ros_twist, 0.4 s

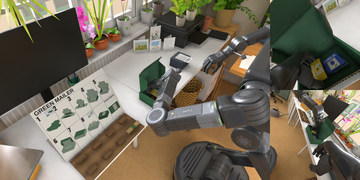R 296 -245 877, 11 13 -99, 64 75 17, 31, tips 15 24 124, 21 70 126, 4 70 125, -13 71 122, -28 72 109. L 499 52 788, -1 0 -100, -100 3 1, 71, tips 15 -2 125, 21 -88 125, 5 -89 125, -13 -87 122, -28 -85 109. Base. Camera 52 760 1609, 48 -54 -69, -76 -65 -2

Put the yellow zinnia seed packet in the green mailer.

right_twist: {linear: {x: 0.000, y: 0.000, z: 0.000}, angular: {x: 0.00, y: 0.00, z: 0.00}}
right_gripper: {position: 0.031}
right_thumb: {thumb_x: 0.000, thumb_y: 0.000, thumb_z: 0.000}
right_index: {index_x: 0.000, index_y: 0.000, index_z: 0.000}
right_middle: {middle_x: 0.000, middle_y: 0.000, middle_z: 0.000}
right_ring: {ring_x: 0.000, ring_y: 0.000, ring_z: 0.000}
right_little: {little_x: 0.000, little_y: 0.000, little_z: 0.000}
left_twist: {linear: {x: -0.001, y: -0.001, z: -0.039}, angular: {x: 0.00, y: 0.00, z: 0.00}}
left_gripper: {position: 0.056}
left_thumb: {thumb_x: 0.000, thumb_y: 0.000, thumb_z: 0.000}
left_index: {index_x: 0.000, index_y: 0.000, index_z: 0.000}
left_middle: {middle_x: 0.000, middle_y: 0.000, middle_z: 0.000}
left_ring: {ring_x: 0.003, ring_y: 0.003, ring_z: 0.000}
left_little: {little_x: 0.000, little_y: 0.000, little_z: 0.000}
cmd_vel: {linear: {x: 0.000, y: 0.000}, angular: {z: 0.000}}
